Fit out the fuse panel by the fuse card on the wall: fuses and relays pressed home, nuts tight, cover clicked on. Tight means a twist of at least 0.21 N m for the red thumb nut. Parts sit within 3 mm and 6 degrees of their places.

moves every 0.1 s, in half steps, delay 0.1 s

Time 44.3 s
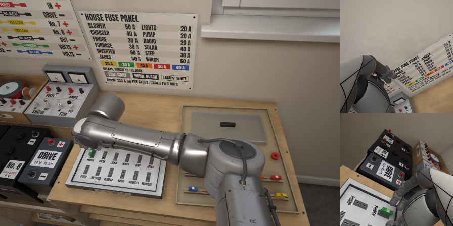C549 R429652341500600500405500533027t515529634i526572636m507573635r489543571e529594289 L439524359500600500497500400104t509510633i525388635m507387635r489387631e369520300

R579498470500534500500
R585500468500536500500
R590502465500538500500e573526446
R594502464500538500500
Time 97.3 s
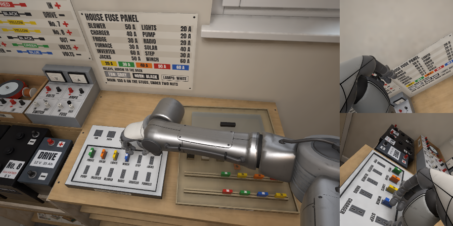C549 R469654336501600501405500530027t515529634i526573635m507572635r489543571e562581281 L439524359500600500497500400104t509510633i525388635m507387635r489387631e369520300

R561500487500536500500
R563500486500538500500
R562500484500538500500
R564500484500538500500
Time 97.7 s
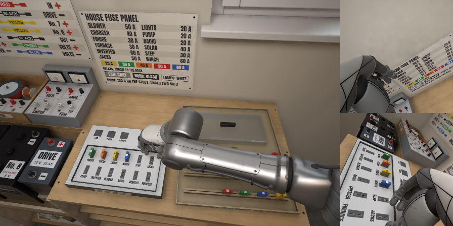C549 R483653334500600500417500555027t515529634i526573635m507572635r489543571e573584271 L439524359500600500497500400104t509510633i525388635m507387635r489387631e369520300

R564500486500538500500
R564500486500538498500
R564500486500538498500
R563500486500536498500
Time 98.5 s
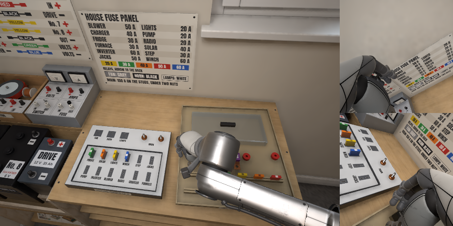C549 R510654329500600500458500591027t515529634i526573635m507572635r489543571e587591248 L439524359500600500497500400104t509510633i525388635m507387635r489387631e369520300

R556502486500532498500
R556502486500530500500
R556502486500528498500
R552500487500526498500
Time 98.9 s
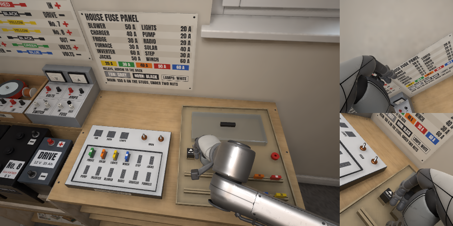C549 R523655326500600499481501598027t515529634i526573635m507572635r489543571e591592240 L440524359500600500497500400104t509510633i525388635m507387635r489387631e369520300

R548502488501524498500
R547504488502522500500
R547510488500520500500
R545514489500518498500
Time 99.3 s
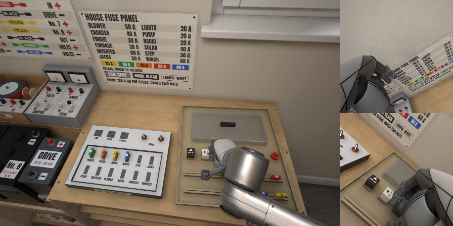C549 R534656324500600500498500600027t515529634i526573635m507572635r489543571e594592233 L439524359500600500497500400104t509510633i525388635m507387635r489387631e369520300

R541528490500514498500
R535538491500512500500
R523540492e496516491
R509532496
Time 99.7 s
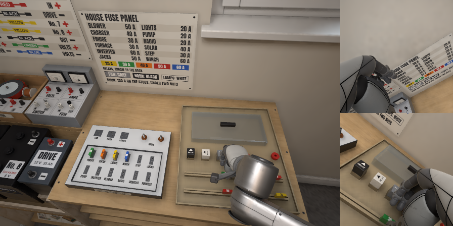C549 R542662322500600499508501600027t515529634i526573635m507572635r489543571e594593228 L440524359500600500497500400104t509510633i525388635m507387635r489387631e369520300

R501526496
R497522497
R498514499
R498508499501502498500
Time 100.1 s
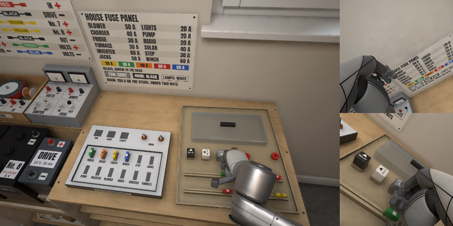C549 R543668322500600499508501600027t515529634i526573635m507572635r489543571e593596226 L439524359500600500497500400104t509510633i525388635m507387635r489387631e369520300

R498502499
R498498499500500500500
hold
hold
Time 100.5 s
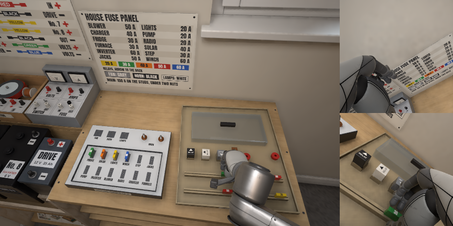C549 R543669322501600499509501600027t515529634i526573635m507572635r489543571e593598226 L439524359500600500497500400104t509510633i525388635m507387635r489387631e369520300

hold
hold
R496498499
R496496499
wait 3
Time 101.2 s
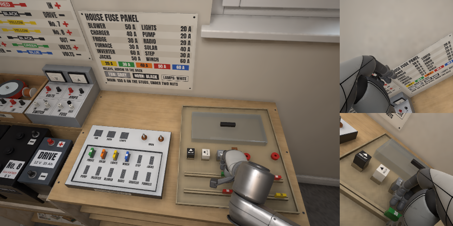C549 R542669322501600499508501600027t515529634i526573635m507572635r489543571e593597227 L439524359500600500497500400104t509510633i525388635m507387635r489387631e369520300

Rt500503500i500497500m500496500
R498496499t500502500i500499500m500499500
Rt501507499i499497500m499497499r500500499
Rt500501500i500498500m500498500r501500500
R498498499t500503500i500495500m500495500
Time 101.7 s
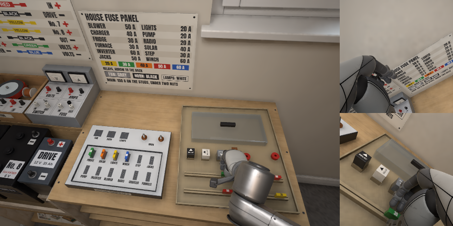C549 R542669322501600499508501600021t516533634i525570635m507570635r489543571e593597227 L440524359500600500497500400104t509510633i525388635m507387635r489387631e369520300

Rt500502501i500495500r500500501
Ri500495500m500495500
Rt501504500i500495500m500495500
Rt501505500i500495500m500495500
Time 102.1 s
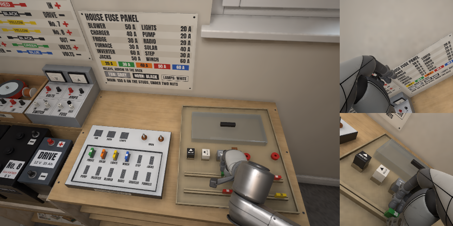C549 R542669323501600499508501600013t516535634i525565635m507564635r489543571e593597227 L440524359500600500497500400104t509510633i525388635m507387635r489387631e369520300

Rt501505500i500495500m500495500
Rt501504500i500495500m500495500
Rt500501500i500497500m500499500
Rt501507497i499497498m500498498r500500499
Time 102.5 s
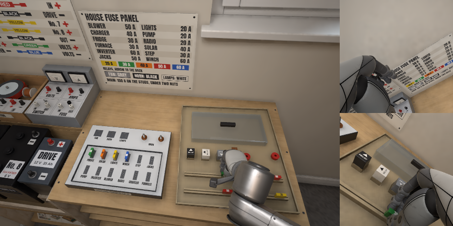C549 R542669323501600499508501600005t516538635i526560636m507559636r489543572e593597227 L439524359500600500497500400104t509510633i525388635m507387635r489387631e369520300

Rt501514495i499495497m499496497r500500497
Rt502517494i498494497m499493496
Rt501515495r500500497
Rt501514495i498493497r500500497
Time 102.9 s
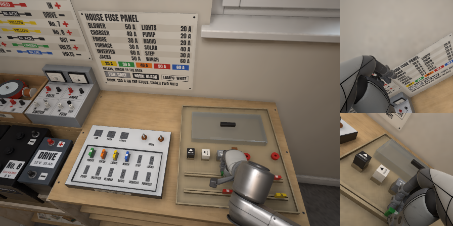C549 R542669323501600499508501600003t517541634i525560635m507560635r489543569e593597227 L440524359500600500497500400104t509510633i525388635m507387635r489387631e369520300

Rt501514495i499492497r500500497
R497494497t501514495r500500497
R497486497t501514495r500501497
R498478499t501514495r500501497
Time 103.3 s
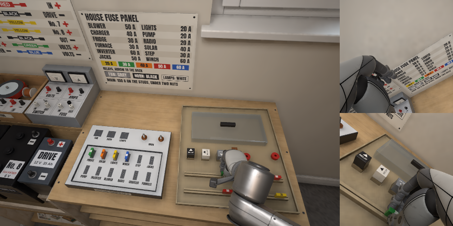C549 R542668322501600499508501600003t517541634i526560635m507560635r489543565e593597227 L440524359500600500497500400104t509510633i525388635m507387635r489387631e369520300

R496466499t501514495r500501497
R488454501500496498500t501514495r500501497
R470438503500486498500t501514495
R448430507500478500500t500514495r500501499e505460538
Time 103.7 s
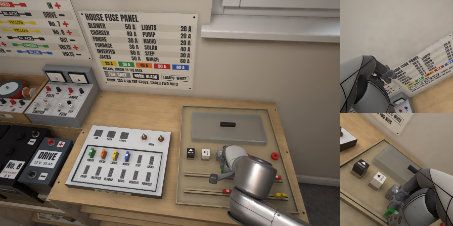C549 R541661323501600499506500600003t517541634i526560635m507560635r489545561e594594228 L440524359500600500497500400104t509510633i525388635m507387635r489387631e369520300

R441448511500474500500t500514495r500502499
R443478510500470500500t500514495
R445496510500468500500t500514495
R447496509500468500500t500514495
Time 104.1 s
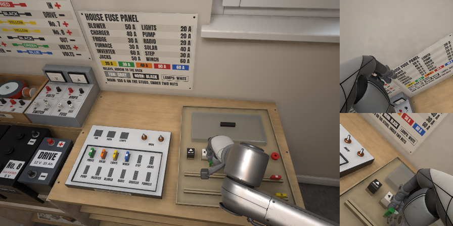C549 R529653325502600500486500599003t517541634i526560635m507560635r489547560e594589235 L439524359500600500497500400104t509510633i525388635m507387635r489387631e369520300

R445494510500466500500t500514495
R440496509500464500500t500514495
R438496509500464502500t500514495
R440496509499464502500t500514495
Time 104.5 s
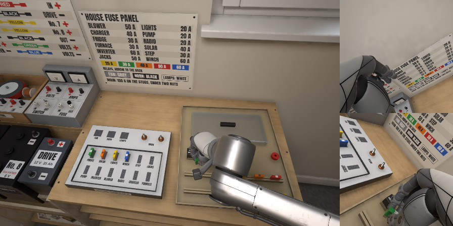C549 R517652327502600500461501592003t517541634i526560635m507560635r489547560e591588242 L440524359500600500497500400104t509510633i525388635m507387635r489387631e369520300

R440496509498462500500t500514495
R439496511500460500500t500514495
R438496509500460502500t500514495
R438496509500462502500t500514495
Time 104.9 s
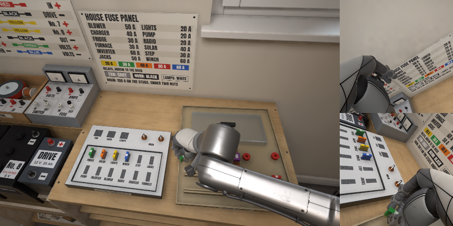C549 R504652330502600500437501577002t517541634i526560635m507560635r489547560e587586252 L439524359500600500497500400104t509510633i525388635m507387635r489387631e369520300

R440496509500462500500t500514495
R440496509500462500500t500514495
R442496508500464502500t500514495e463474559
R443496510500466502500t500514495
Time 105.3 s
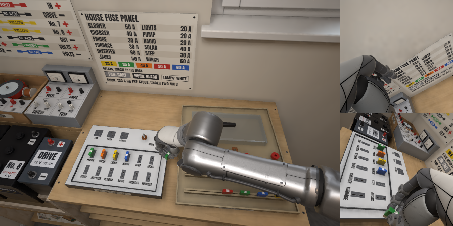C549 R492652332501600501418501557002t517541634i526560635m507560635r489547560e581582263 L439524359500600500497500400104t509510633i525388635m507387635r489387631e369520300

R445494510500468500500t500514495
R447494509500470500500t500514495
R449496509500472500500t499513495
R449498509500474500500t499513495
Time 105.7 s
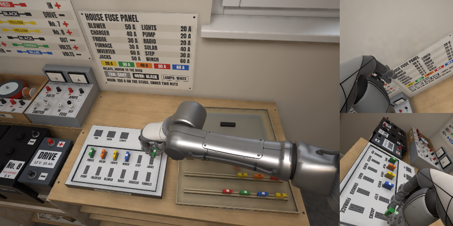C549 R481652335501600501407500536002t517541634i526560635m507560635r489547560e573578274 L439524359500600500497500400104t509510633i525388635m507387635r489387631e369520300

R451502508500476502500t499513495
R452506508499478504500t499514495
R456516507500482508500t499514495
R463524507501486510500t499514495
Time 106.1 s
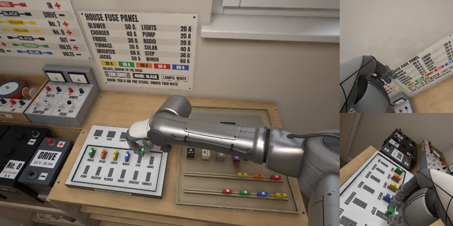C549 R471653337499600501402499519003t517541634i526560635m507559635r489547560e564577281 L439524359500600500497500400104t509510633i525388635m507387635r489387631e369520300

R478526502500492506500t499514495
R491520498500496502500t499514495
R499516496t499514495
R499514496t499514495
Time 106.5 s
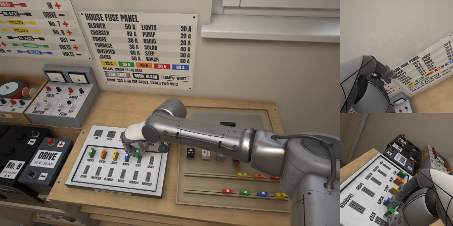C549 R466658338495600500401495513002t517541634i526560635m507559635r489547560e559581283 L439524359500600500497500400104t509510633i525388635m507387635r489387631e369520300

R499512496t499514495
Rt499514495
R501502498t499514495
Rt499514495
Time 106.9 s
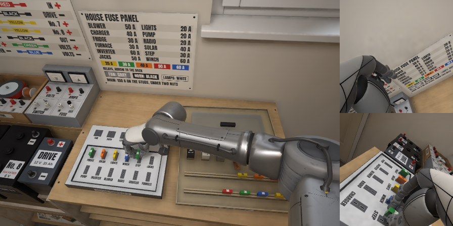C549 R466661337495600501401495513002t517541634i526560635m507559635r489547560e558583283 L439524359500600500497500400104t509510633i525388635m507387635r489387631e369520300

Rt499514495
Rt499514495
Rt499514495
Rt499514495
R498500499t499514495
R497504497500498500500t499514495
R499508494500496500500t498514495
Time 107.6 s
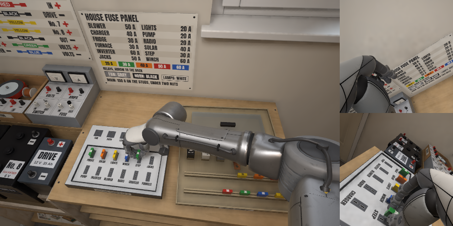C549 R466661338495600501401495513002t517541634i526560635m507559635r489547560e558583283 L439524359500600500497500400104t509510633i525388635m507387635r489387631e369520300

R499508496502496500500t498514495
R499506496t498514495
R499504496t498514495
R500502498t498514495
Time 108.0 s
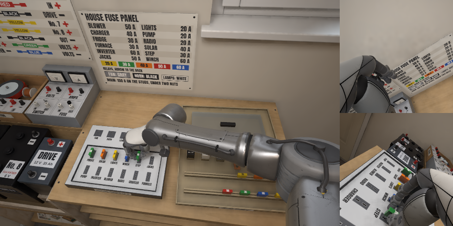C549 R466663337495600501401495511003t517541634i526560635m507559635r489547560e557584283 L439524359500600500497500400104t509510633i525388635m507387635r489387631e369520300

R500502498t498513495
R498502499t498513495
R498502499t498513495e489498507
R500504498t498514495
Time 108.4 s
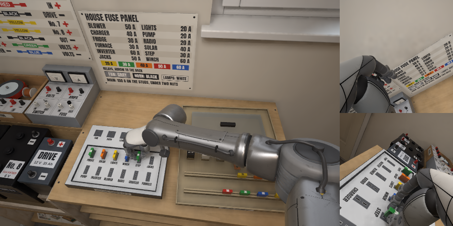C549 R466664337495600501401495511002t517541633i526559635m507559635r489547560e557585283 L439524359500600500497500400104t509510633i525388635m507387635r489387631e369520300

R500504498t498513495
R500506498t498513495
R500504498t498513496
Rt498513496
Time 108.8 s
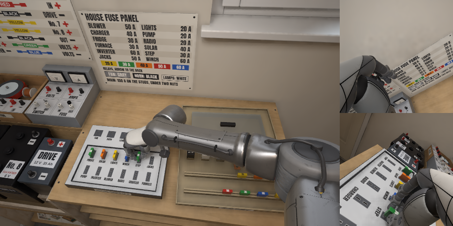C549 R466665337495600501401495511002t517541633i526559635m507559635r489547560e557584283 L439524359500600500497500400104t509510633i525388635m507387635r489387631e369520300

Rt498513496
Rt498514495
Rt498516495i498491497m500493497
R500504498t500525489i497487494m499488494r500499501
R500506498t500528488i497485494m499487494
R500506498t500528488
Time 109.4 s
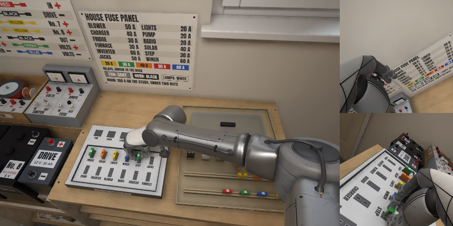C549 R466665337495600501401495511002t517541634i526559635m507559635r489547560e557584283 L439524359500600500497500400104t509510633i525388635m507387635r489387631e369520300

R500508498t500527488m499487493
R500510498t500528487r500501499
R500512498t500528487
R500514498t500528488
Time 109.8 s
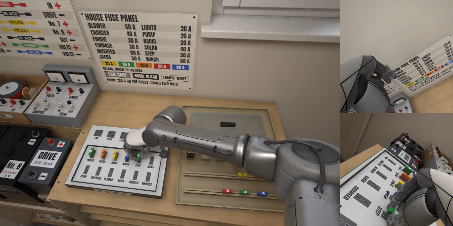C549 R466665338495600501401495511001t517541634i527559635m506559634r489546561e556585283 L439524359500600500497500400104t509510633i525388635m507387635r489387631e369520300

R500514498t500528488
R500516498t500528488
R500516498t500528488
R500516498t500528488
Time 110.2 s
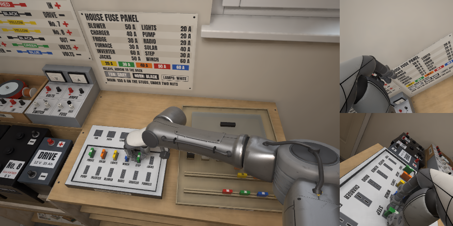C549 R466666337495600501401495511001t517541634i527558635m506558634r489547560e556586283 L439524359500600500497500400104t509510633i525388635m507387635r489387631e369520300

R501516498t500528488m500488494
Rt503529487i496487494
R500516498t503529487
Rt503529487
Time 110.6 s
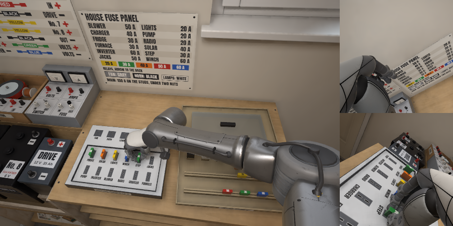C549 R466666338495600501401494511001t517541634i527558635m508558634r489547560e556586283 L439524359500600500497500400104t509510633i525388635m507387635r489387631e369520300

R499516496t503529487m497488494
Rt503527488i496488495m497489494
R499512496t502524490i497489496m498490495
R500508498t502521492i498490497m499491496
